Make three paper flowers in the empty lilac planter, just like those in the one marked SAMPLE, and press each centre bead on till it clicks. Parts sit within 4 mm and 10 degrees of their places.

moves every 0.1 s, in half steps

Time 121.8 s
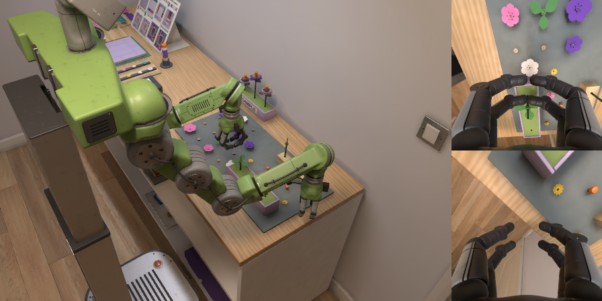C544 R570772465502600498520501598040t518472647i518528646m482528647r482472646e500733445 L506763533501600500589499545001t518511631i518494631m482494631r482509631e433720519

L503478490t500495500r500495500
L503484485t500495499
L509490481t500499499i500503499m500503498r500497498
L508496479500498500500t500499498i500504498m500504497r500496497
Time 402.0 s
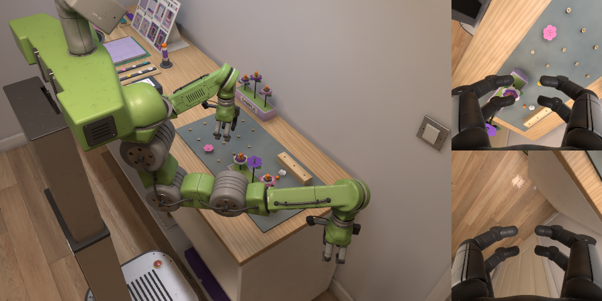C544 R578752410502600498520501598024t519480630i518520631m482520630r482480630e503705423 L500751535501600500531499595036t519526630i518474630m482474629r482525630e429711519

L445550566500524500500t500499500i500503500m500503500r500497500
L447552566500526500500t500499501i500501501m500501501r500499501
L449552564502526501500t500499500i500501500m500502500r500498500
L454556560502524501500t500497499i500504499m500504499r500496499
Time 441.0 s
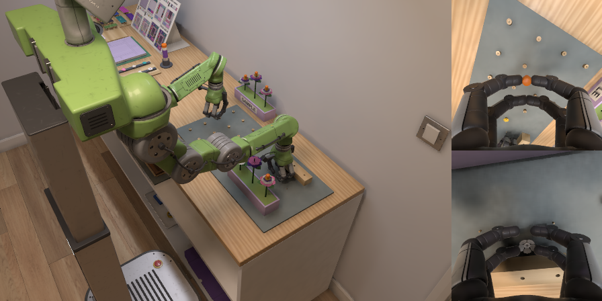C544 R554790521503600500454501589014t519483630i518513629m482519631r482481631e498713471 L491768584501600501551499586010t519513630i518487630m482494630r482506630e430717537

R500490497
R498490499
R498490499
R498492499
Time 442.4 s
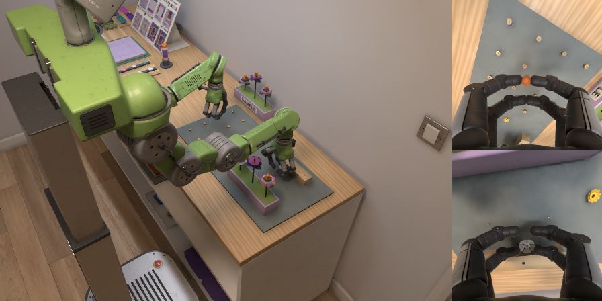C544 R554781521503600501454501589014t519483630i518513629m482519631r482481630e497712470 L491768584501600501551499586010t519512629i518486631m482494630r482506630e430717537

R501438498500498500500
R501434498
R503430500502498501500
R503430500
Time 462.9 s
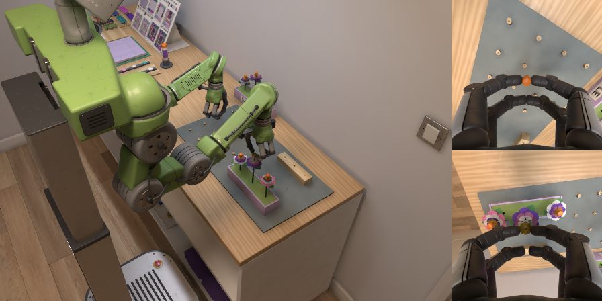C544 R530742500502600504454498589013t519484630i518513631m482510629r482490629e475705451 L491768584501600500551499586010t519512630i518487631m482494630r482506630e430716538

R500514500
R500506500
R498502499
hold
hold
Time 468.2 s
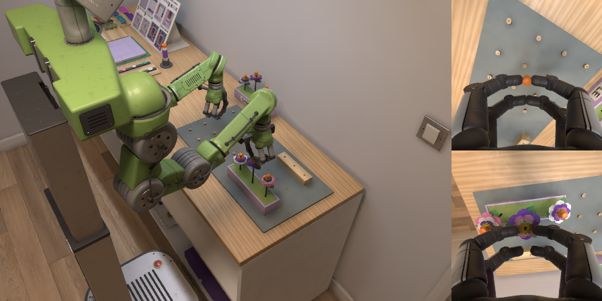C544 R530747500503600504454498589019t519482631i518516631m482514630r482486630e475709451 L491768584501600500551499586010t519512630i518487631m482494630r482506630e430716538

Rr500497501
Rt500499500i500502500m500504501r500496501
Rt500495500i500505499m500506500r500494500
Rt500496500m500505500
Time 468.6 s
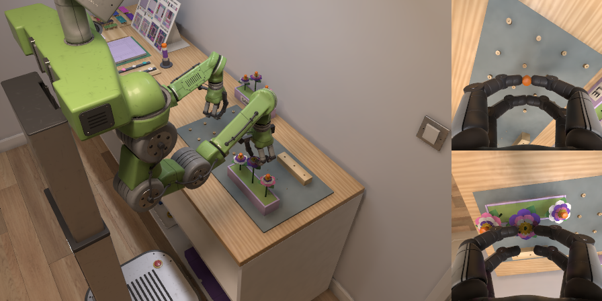C544 R530747500503600504454498589024t519479630i518519631m482520630r482481630e475709451 L491768584501600500551499586010t519512630i518487631m482494630r482506630e430716538

Ri500504500r500496500
hold
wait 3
R498492499
R498486499
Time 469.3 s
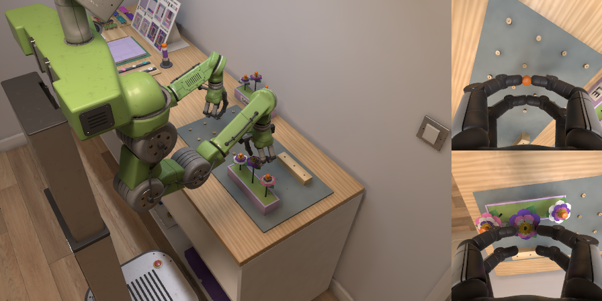C544 R530747500503600504454498589028t519478631i518522631m482522630r482478630e475709451 L491768584501600500551499586010t519512630i518487631m482494630r482506630e430716538

R498478499
R500472497
R501466491
R506468482
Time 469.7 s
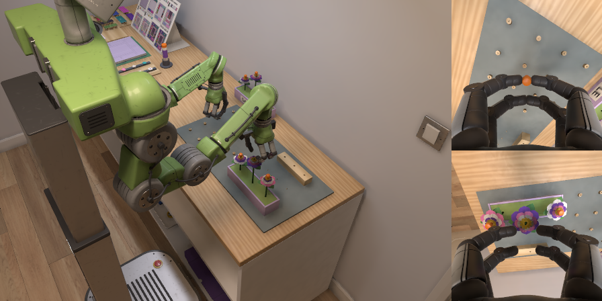C544 R530743500503600504454498589028t519478631i518522631m482522630r482478630e475706451 L491768584501600500551499586010t519512630i518487631m482494630r482506630e430716538

R518480461
R529492440
R539498422e511506478
R545502414500502500500t500498500i500502500m500502500r500498500
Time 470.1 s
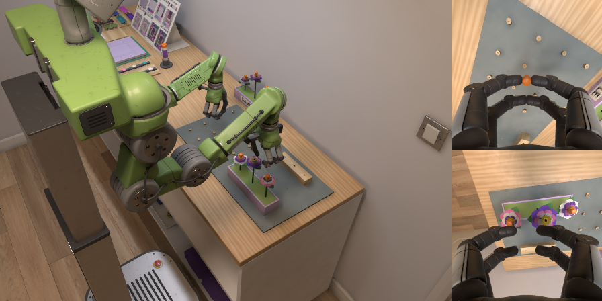C544 R536739489503600504454498589028t519478631i518522631m482522630r482478630e476704447 L491768584501600500551499586010t519512630i518487631m482494630r482506630e430717538

R548502414499510502500t500497500m500503500
R550502415497516500500t500498500m500502500
R548504414497520500500t500494500i500506500m500506500r500494500
R546506413497522500500t500498500i500502500m500502500r500498500
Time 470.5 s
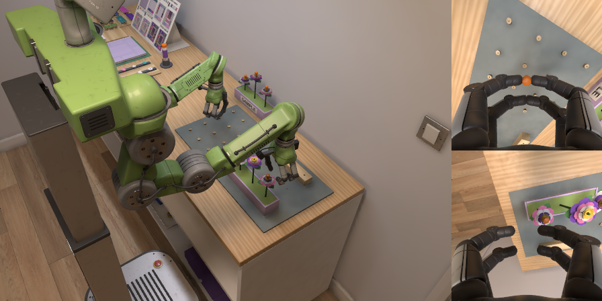C544 R546740472502600503462498593034t519475630i518525631m482525630r482475631e479705442 L491768584501600500551499586010t519512630i518487631m482494630r482506630e430717538

R544510413498522499500t500494500i500506500m500507500r500493500
R542516412498520499500t500499500i500501500m500501500r500499500
R542516412498520499500t500495502i500506502m500506502r500494502
R544514413497522500500t500498502i500501500m500501500r500499500
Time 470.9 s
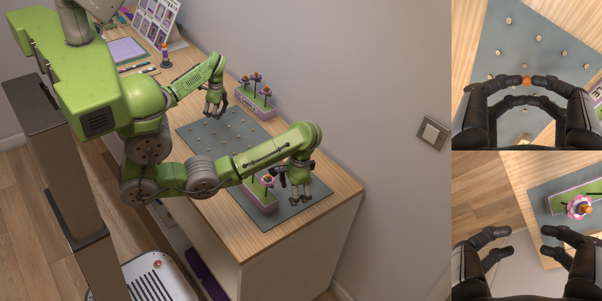C544 R555743454502600503476498597043t519470631i518529631m482530631r482470631e484706438 L491768584501600500551499586010t519512630i518487631m482494630r482506630e430717538

R544514416496522499500t500495503i500506504m500506504r500494504e530498480
R543514417497522498500t500496503
R543516417498522499500t500493508i500510511m500510511r500490511
R542518415498522499500t500494509i500502502m500502502r500498502
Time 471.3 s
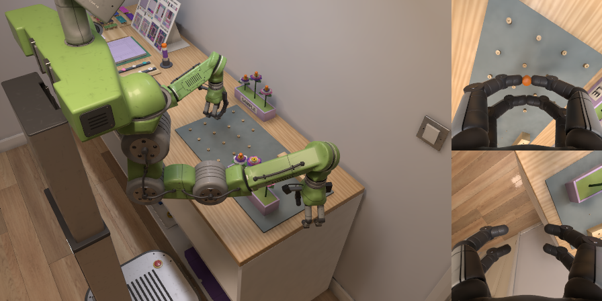C544 R564746437502600501492499600057t519464636i518537638m482537637r482463637e491706433 L491768584501600500551499586010t519512630i518487631m482494630r482506630e430717538

R544516413498520499500t500495507i500505507m500505507r500495507
R544516413497520498500t500499501i500500499m500499500r500501500
R539516419497520498500t500496504i500506507m500506507r500494507
R532514429497522498500t500500499i500500501m500500501r500500501
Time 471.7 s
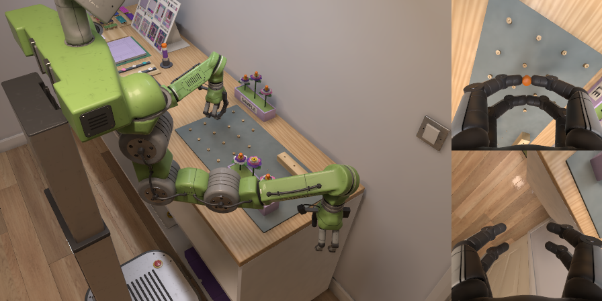C544 R573750419502600500507500600066t519459643i518541642m482541642r482459642e500706427 L491768584501600500551499586010t519512630i518487631m482494630r482506630e430717538

R524510443498522499500t500497502i500505504m500505504r500495504
R517506460498520499500t500490502i500509502m500509502r500491502
R507502480498512499500t500484503i500515502m500515502r500485502
Rt500486501i500517501m500517501r500483501
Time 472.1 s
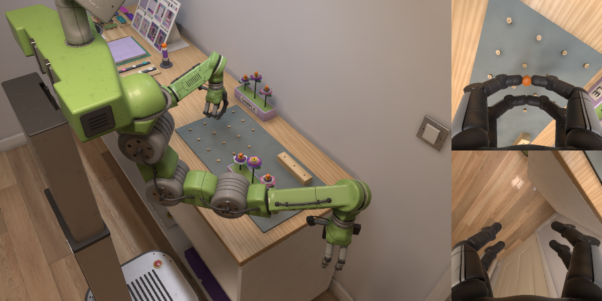C544 R578752410501600499520501598087t519448647i518551646m482551646r482449646e504706423 L491768584501600500551499586010t519512630i518487631m482494630r482506630e430717538

R497496500t500483500i500518500m500518500r500483500
Rt500485501i500517500m500517500r500483500
Rt500491501
Rt500494500
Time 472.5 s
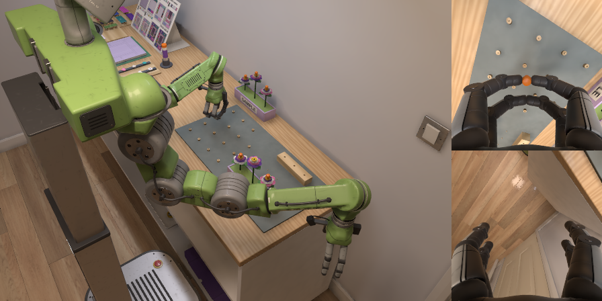C544 R578752410502600499520501598126t519429648i518573647m482573647r482427647e504706423 L491768584501600500551499586010t519512630i518487631m482494630r482506630e430717538

Rt500496499
Rt499498499
R496498502
hold
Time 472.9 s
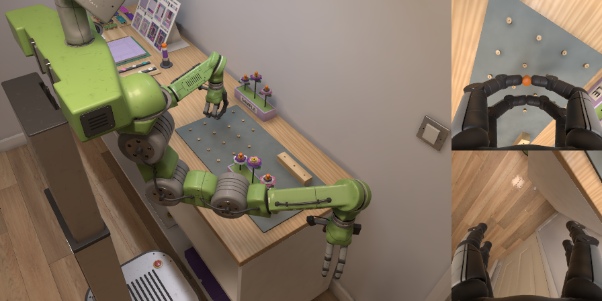C544 R578752410502600499520501598126t518426647i518574647m482574647r482426647e504706423 L491768584501600500551499586010t519512630i518487631m482494630r482506630e430717538

R496498502
hold
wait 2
L501492491
L507484480
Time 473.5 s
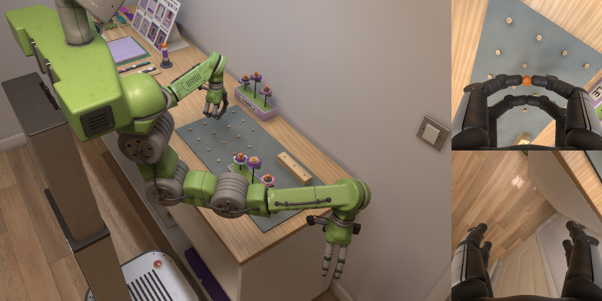C544 R578752410502600499520501598126t518426647i518574647m482574647r482426647e504706423 L492768583501600500551499586010t519512630i518487631m482494630r482506630e430717538

L514474468
R497498500 L519468457
L525462449
L527460446
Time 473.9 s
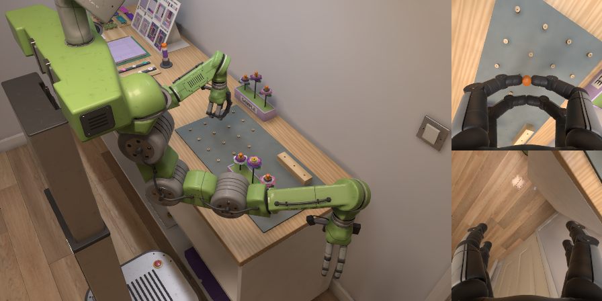C544 R578752410502600499520501598126t518426647i518574647m482574647r482426647e504706423 L496762575501600500551499586010t519512630i518487631m482494630r482506630e431715534

L530458445
L533458445
L531460444
L527462443
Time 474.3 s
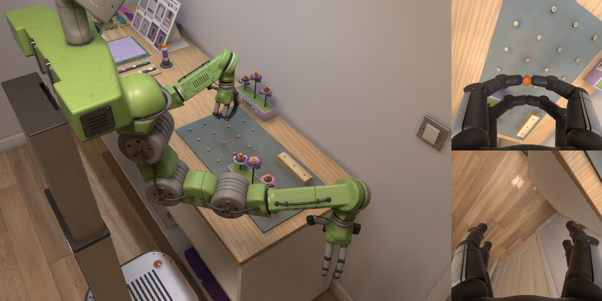C544 R578752410502600499520501598126t518426647i518574647m482574647r482426647e504706423 L503754563501600501551499586010t519512630i518487631m482494630r482506630e435711531

L526464440
L526466437
L525474434
L525480432
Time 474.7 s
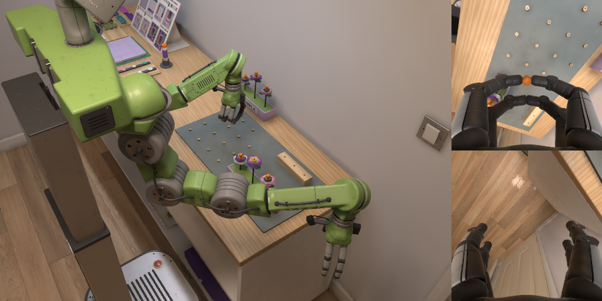C544 R578752410502600499520501598126t518426647i518574647m482574647r482426647e504706423 L509747550501600501551499586010t519512630i518487631m482494630r482506630e438707527

L525484432
L523486430
L522486429
L521486426
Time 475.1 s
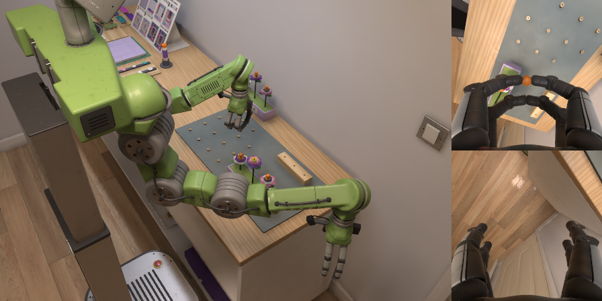C544 R578752410502600499520501598126t518426647i518574647m482574647r482426647e504706423 L514744536501600500551499586010t519512630i518487631m482494630r482506630e442706521

L523486428
L523486430
L522486432
L522488432
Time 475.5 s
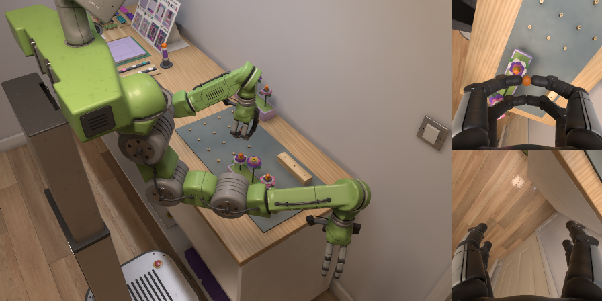C544 R578752410502600499520501598126t518426647i518574647m482574647r482426647e504706423 L520742521501600500551499586010t519512630i518487631m482494630r482506630e446704516

L523490430
L525492429
L526496430
L527502436
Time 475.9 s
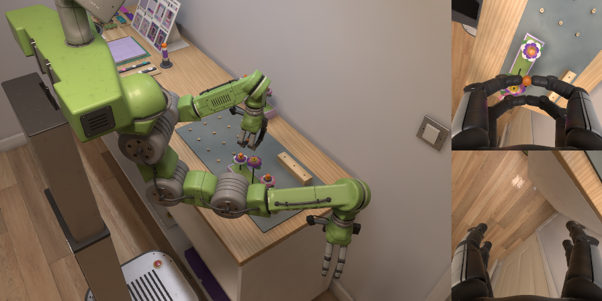C544 R578752410502600499520501598126t518426647i518574647m482574647r482426647e504706423 L525741507501600501551499586010t519512630i518487631m482494630r482506630e452702510

L525508442
L521514451
L510520470
L501524488
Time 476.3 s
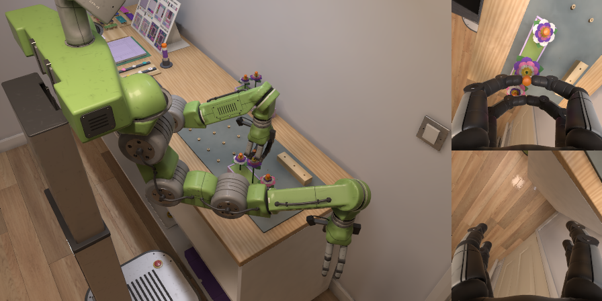C544 R578752410502600499520501598126t518426647i518574647m482574647r482426647e504706423 L530744497501600500551499586010t519512630i518487631m482494630r482506630e456703505

L497520500
L496512502
L498504503
L497502500
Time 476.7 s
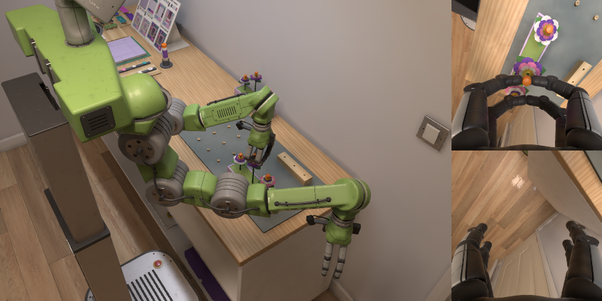C544 R578752411502600499520501598126t518426647i518574647m482574647r482426647e504706423 L530747497501600500551499586010t519512630i518487631m482494630r482506630e456705505

Li500506497
hold
hold
hold
hold
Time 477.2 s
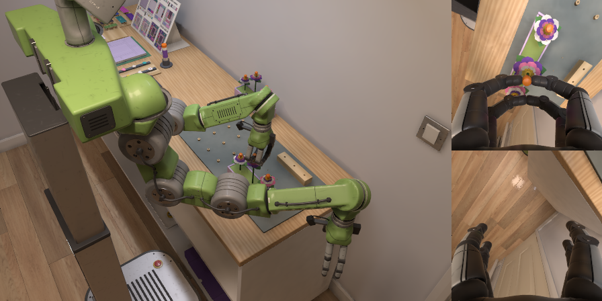C544 R578752410502600499520501598126t518426647i518574647m482574647r482426647e504706423 L531747496501600500551499586010t519512630i518487630m482494630r482506630e456705505

hold
L497500500
hold
hold
L497496500500500500500
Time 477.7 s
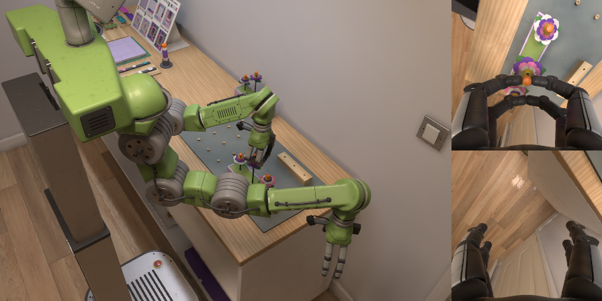C544 R578752410502600499520501598126t518426647i518574647m482574647r482426647e504706423 L531747496501600500551499586010t519512630i518487630m482494630r482506630e456705505

hold
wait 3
L493500502
hold
hold
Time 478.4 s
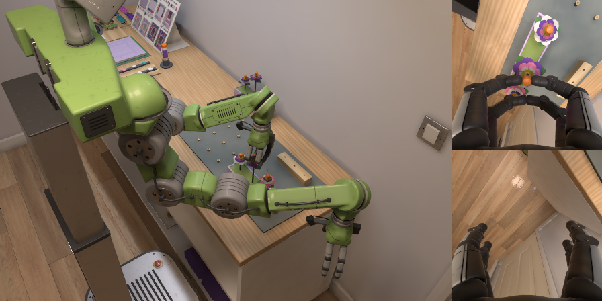C544 R578752410502600499520501598126t518426647i518574647m482574647r482426647e504706423 L530747497501600500551499586010t519512630i518487630m482494630r482506630e456705505

L496498502
hold
hold
L497500500
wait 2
